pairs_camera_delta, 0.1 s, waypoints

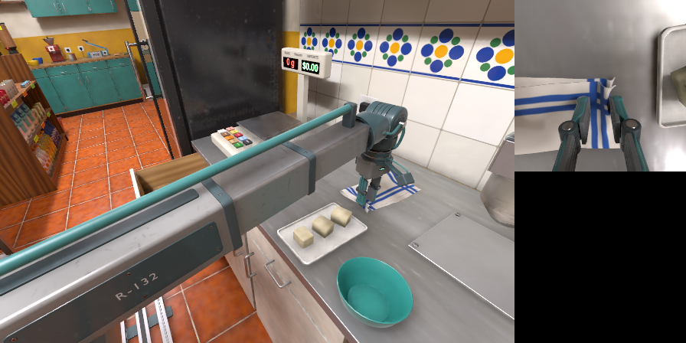R 302 72 668, 7 83 55, -92 27 -29, 22. Base. Camera 1335, -7 -83 -55

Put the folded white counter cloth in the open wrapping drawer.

position x=-5 y=-35 z=-24 grip=+15 | base forward=+0 left=+1 turn_left=+0.0
